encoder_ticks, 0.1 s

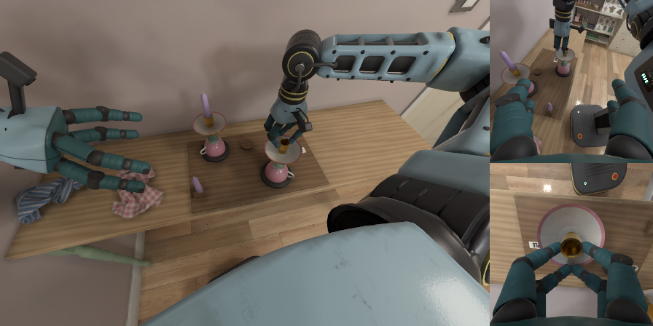R joints -38 107 42 127 -78 84 148, 377 -289 185, 0 0 -100, 18 98 0, 24, tips 18 -19 130, 19 21 131, -19 7 127, -19 -7 127. L joints 53 41 -26 124 -70 84 -102, 356 38 349, -10 -82 -56, -99 3 13, 112, tips 19 66 131, 19 -66 131, -19 -66 131, -19 66 131. Torso joints 680. Camera 117 -34 568, 50 -26 -83, -46 -89 0
1615,3269,2524,3489,1165,3002,3728,24,18,-19,130,19,21,131,-19,7,127,-19,-7,127,2652,2510,1753,3461,1252,3005,882,112,19,66,131,19,-66,131,-19,-66,131,-19,66,131,680

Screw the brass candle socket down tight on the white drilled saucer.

1626,3261,2513,3490,1163,3007,3875,11,18,-20,130,19,22,131,-19,8,127,-19,-8,127,2651,2510,1753,3461,1252,3005,881,112,19,66,131,19,-66,131,-19,-66,131,-19,66,131,680
